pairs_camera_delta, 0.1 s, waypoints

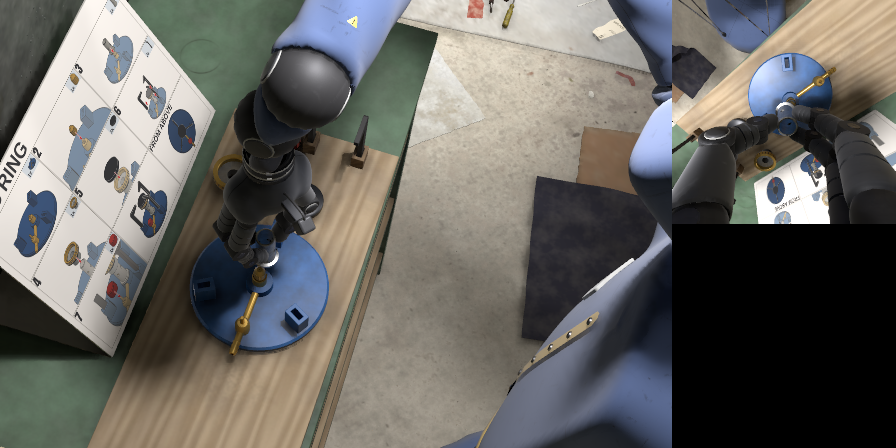R -88 17 1445, -6 48 87, -84 44 -30, 14, tips 0 -18 176, 15 20 178, -15 17 177. Camera 1428, 6 -48 -88

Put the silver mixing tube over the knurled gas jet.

position x=-8 y=+11 z=+3 rotation rx=+0.2 ry=-0.2 rz=+0.1 grip=-14 thumb thumb_x=+0 thumb_y=+9 thumb_z=-3 index index_x=+0 index_y=-8 index_z=-3 middle middle_x=+0 middle_y=-7 middle_z=-3
